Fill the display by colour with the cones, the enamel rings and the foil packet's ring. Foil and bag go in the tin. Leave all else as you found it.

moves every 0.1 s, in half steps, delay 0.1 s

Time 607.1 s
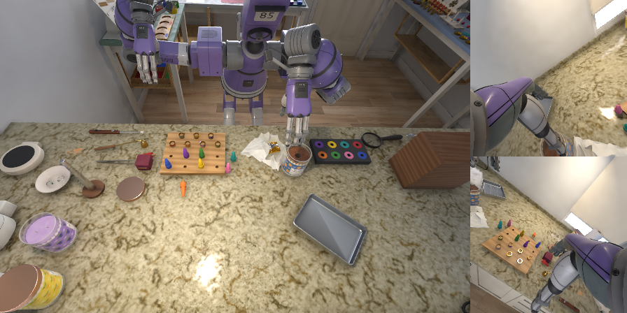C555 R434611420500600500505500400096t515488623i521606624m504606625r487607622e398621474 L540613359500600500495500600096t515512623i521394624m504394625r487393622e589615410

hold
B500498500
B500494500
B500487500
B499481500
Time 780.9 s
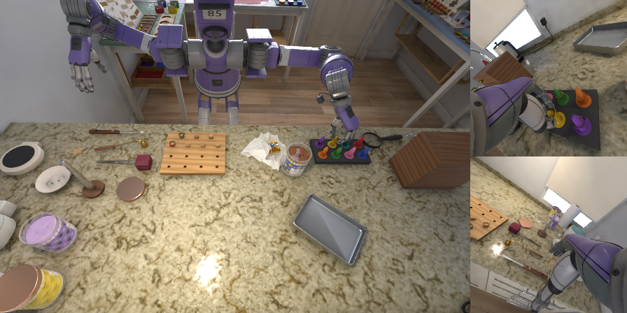C555 R376624423500600499493499400096t515488623i521606624m504606625r487607622e363616508 L606659389500600499435501576013t514468624i524437625m506441625r490457556e609627480

L500508500
hold
hold
hold
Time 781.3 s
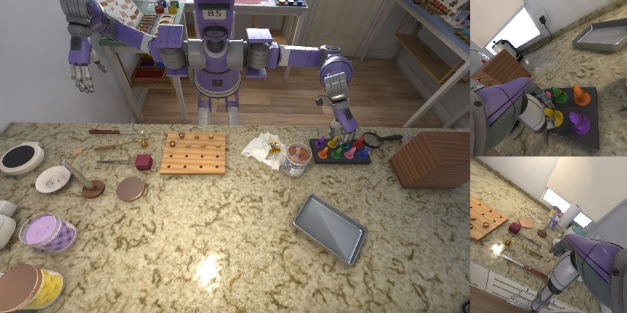C555 R376624423500600499493499400096t515488623i521606624m504606625r487607622e363616508 L606661389500600499435501576013t514468624i524437625m506441625r490457556e609627480

L503502501t501495499i499504499m500501500
L503504501t500501500i500501500m500501500
Li500499500m500499500
L500498500t500501500i500498500m500498500
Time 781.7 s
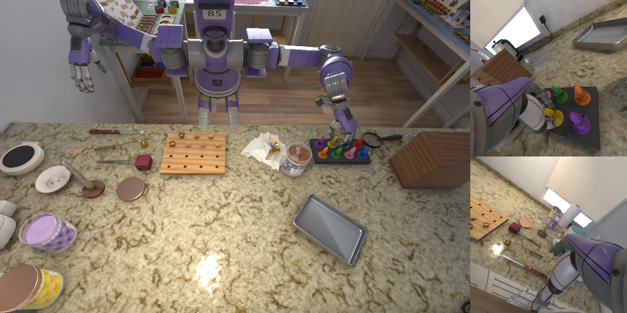C555 R376624423500600499493499400096t515488623i521606624m504606625r487607622e363616508 L607661389500600499435501576015t514469624i524437625m506441625r490457556e609627481

L500480500t500501500i500497500m500497500
L500460500t500502500i500497500m500497500
L493452504t500509500i500492500m500489500r500501504
L480452506t501510500i500492500m500488500r500502506
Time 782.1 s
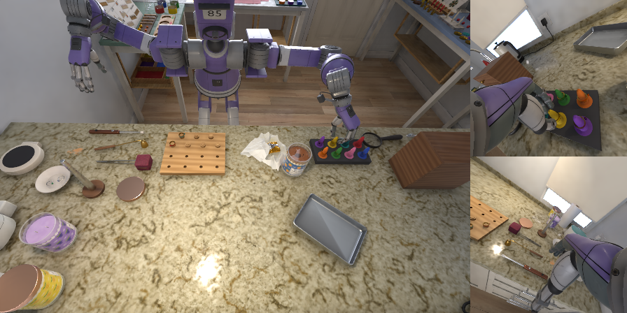C555 R376624423500600499493499400096t515488623i521606624m504606625r487607622e363616508 L607656389500600499435501576020t514471624i524434625m506438625r490457556e609627480

L449460507502502499500m500490500r500502508
L415470507500504500500
L389480505500506500500i500499500r500501504
L373486504501508502500r500500502
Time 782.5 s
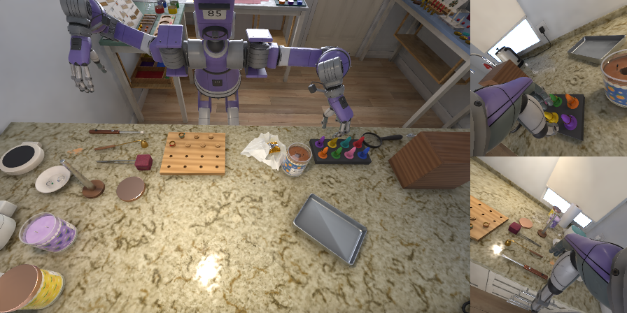C555 R376624423500600499493499400096t515488623i521606624m504606625r487607622e363616508 L593648391500600499437501577039t515480624i524426625m506426625r490460564e609625476

L369490504503508501500e484480432
L364492504503510501500r500500501e479476423
L363492503500510500500e468472410
L365496502501510502500e462474407
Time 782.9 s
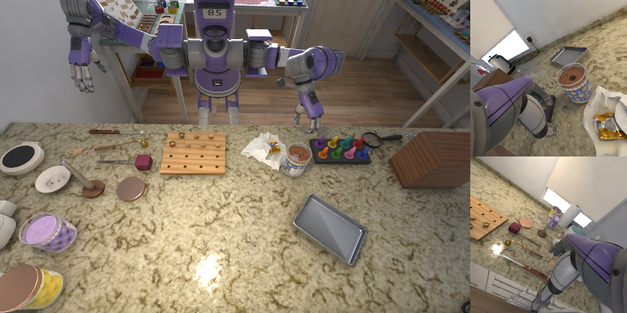C555 R376624423500600499493499400096t515488623i521606624m504606625r487607622e363615508 L565646392500600499442501581039t515480624i524426625m506426625r490460566e606622463

L370496503501510502500e450468406
L368498507501512502500e441444416
L370498506500512500500e429428422
L373500504500512500500e419434425
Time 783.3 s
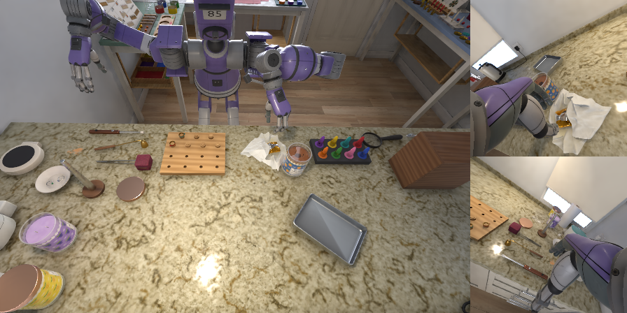C555 R376624423500600499493499400096t515488623i521606624m504606625r487607622e363616508 L537645393500600499448501586039t515480624i524426625m506426625r490460566e595613443

L372504502501512502500e408448425
L374504502501510502500e402458430
L373502504501510502500e395452443
L371502505500512500500e387456449
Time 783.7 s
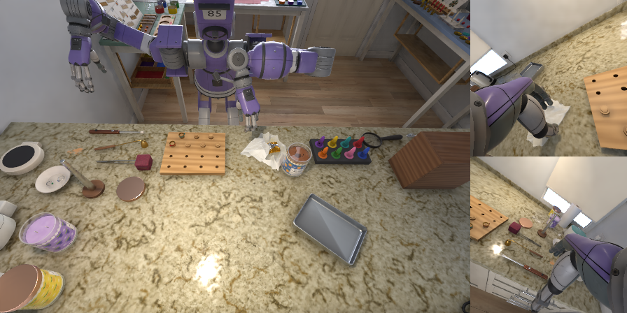C555 R376624423500600499493499400096t515488623i521606624m504606625r487607622e363616508 L510646393500600500455500589039t515480624i524426625m506426625r490460566e577601427

L370502503500512500500e382472454
L369508502501510502500e381486459
L373512500499510503500
L376516501499510503500
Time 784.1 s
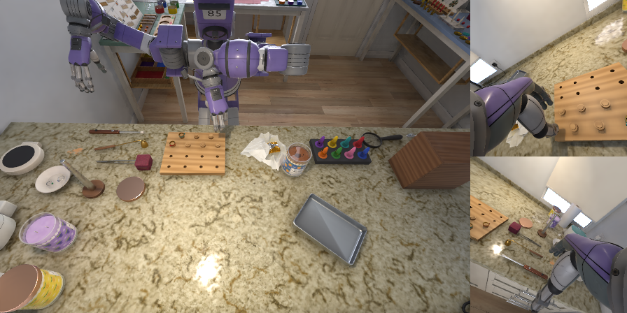C555 R376624423500600499493499400096t515488623i521606624m504606625r487607622e363616508 L482647394501600500462500592039t515480624i524426625m506426625r490460566e551594417

L378522501499508503500
L386528502498506501500e390512493
L406536502498506501500e409514499
L431540503e436522498
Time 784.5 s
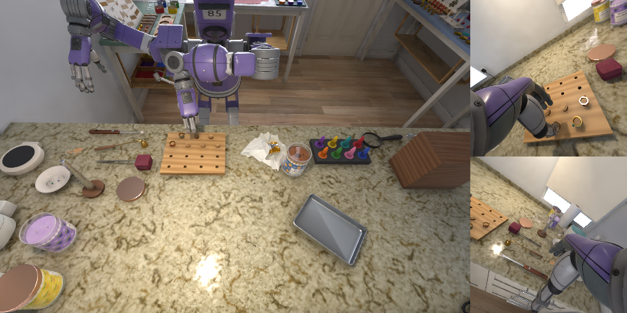C555 R376624423500600499493499400096t515488623i521606624m504606625r487607622e363616508 L457652395501600500467500594039t515480624i524426625m506426625r490460566e527596414

L462536502501504502500e465528494
L485528501e486528491
L498516501e499516494
Le503508496
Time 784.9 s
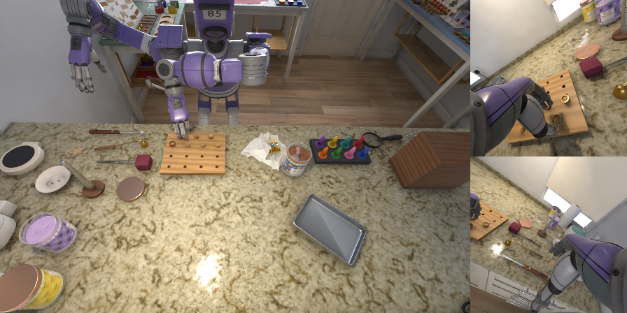C555 R376624423500600499493499400096t515488623i521606624m504606625r487607622e363616508 L450659395500600500469500595039t515480624i524426625m506426625r490460566e517601413

L500500500
hold
L500502500t500498500i500503500m500502500
L501514502t500493500i500508500m500508500
L501526502t500489500i500512500m500512500
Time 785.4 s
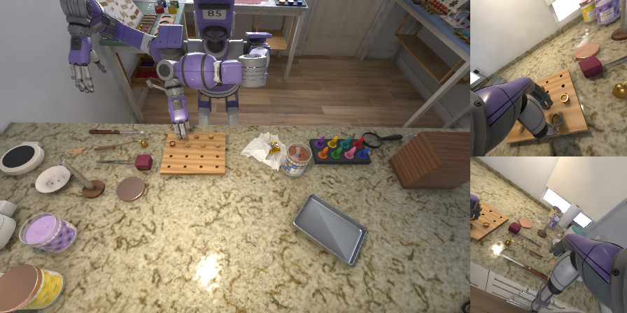C555 R376624423500600499493499400096t515488623i521606624m504606625r487607622e363616508 L450659395500600500469500595039t515480624i524426625m506426625r490460566e517602412

L501528502t500490501i500512500m500512500
L501524502t500491501i500506500
L501514502t500495500i500506500m500505500
L500506500t500499499i500502499m500501499
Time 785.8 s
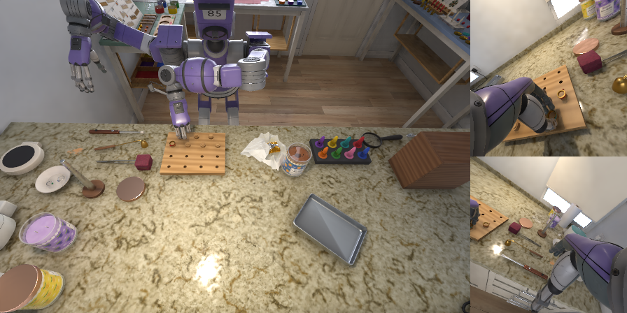C555 R376624423500600499493499400096t515488623i521606624m504606625r487607622e363616508 L450665395500600500469500595017t515470625i524438626m506439625r490460566e517605411

L500504500t500495497i499505498m500502498r500500498
Lt501490497i499505498m500504498r500500497
Lt501489497
Li499505499r500500497
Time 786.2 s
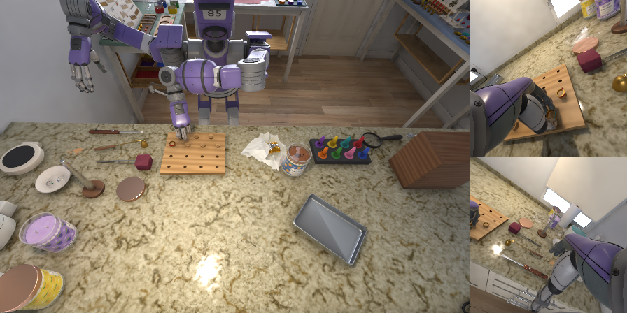C555 R376624423500600499493499400096t515488623i521606624m504606625r487607622e363616508 L450665396500600500469500595015t515470624i524440625m506440624r490460564e517606411

Li499506498r500500497
hold
Lr500500497
hold
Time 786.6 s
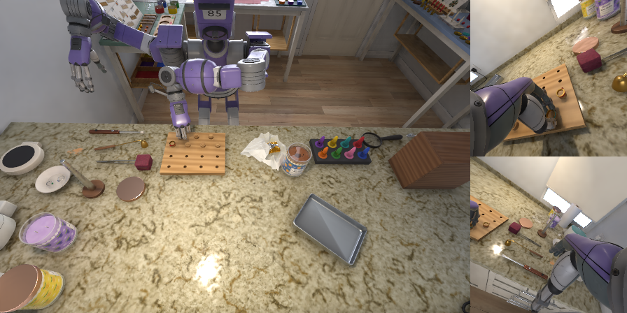C555 R376624423500600499493499400096t515488623i521606624m504606625r487607622e363616508 L450665396500600500469500595014t515469624i524440625m506440625r490460561e517606411

L500498500t502489497r500499497
L500480500
L504460500
L527444499500498500500t502490497m500504498r500499498
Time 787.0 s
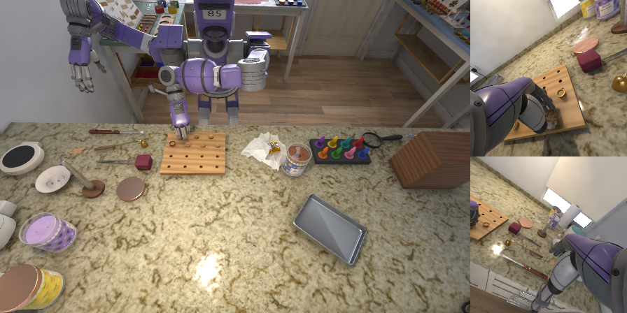C555 R376624423500600499493499400096t515488623i521606624m504606625r487607622e363616508 L450664396500600500469500595014t515469624i524440625m506440625r490459558e517605411

L554436499500496500500e553454510
L588440499500494500500e583438519
L614448501500494500500r499498499e610446523
L626462498500492500500e620472522
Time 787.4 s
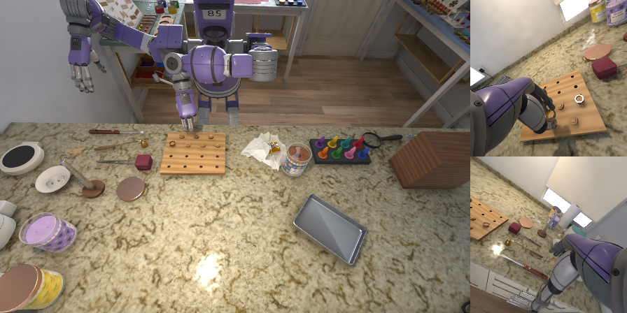C555 R376624423500600499493499400096t515488623i521606624m504606625r487607622e363616508 L461652395500600500467500594014t515469624i524440625m506440625r490458556e528596414

L629474495502492499500e622492525
L631480491501492497500e626502532
L632484488501490497500e624510541
L637488488502490499500e623516552
